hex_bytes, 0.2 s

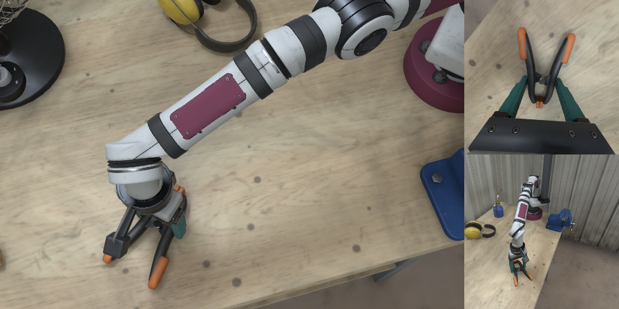R -103 796 228, 0 100 0, -88 0 48, 57. Camera 812, 1 92 39, 100 -1 0

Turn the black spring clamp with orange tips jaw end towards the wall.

7FA7F4702800800800700
